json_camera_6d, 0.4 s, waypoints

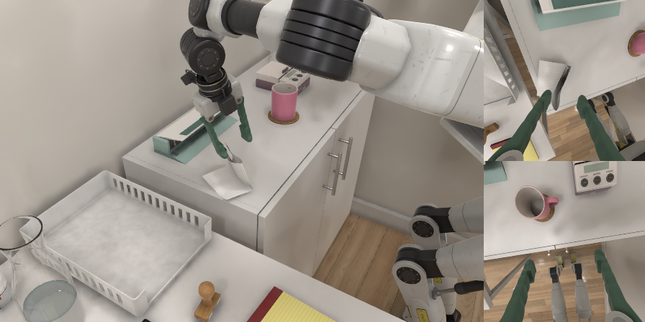R 285 -277 1186, 0 80 60, 52 -51 68, 124. L -19 -43 963, 23 68 70, 79 -55 27, 56. Camera 1469, 0 -80 -60
{"right": {"position": [0.285, -0.277, 1.186], "rotation": [-0.852, -0.315, 0.418, 0.523, -0.508, 0.684], "gripper": 0.124}, "left": {"position": [-0.019, -0.043, 0.963], "rotation": [-0.571, -0.488, 0.660, 0.788, -0.551, 0.275], "gripper": 0.056}}

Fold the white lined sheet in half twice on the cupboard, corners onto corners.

{"right": {"position": [0.285, -0.277, 1.186], "rotation": [-0.852, -0.314, 0.418, 0.523, -0.509, 0.684], "gripper": 0.124}, "left": {"position": [-0.025, -0.019, 0.976], "rotation": [-0.571, -0.491, 0.658, 0.752, -0.635, 0.178], "gripper": 0.056}}
